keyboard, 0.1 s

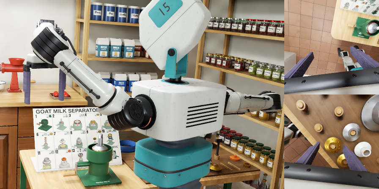R 334 658 1757, 0 100 0, 35 0 94, 82. L -335 322 1371, 0 100 0, 73 0 69, 128. Base. Camera 1530, 2 20 98, 100 -8 0

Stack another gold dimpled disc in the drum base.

R> d3 f4 w1
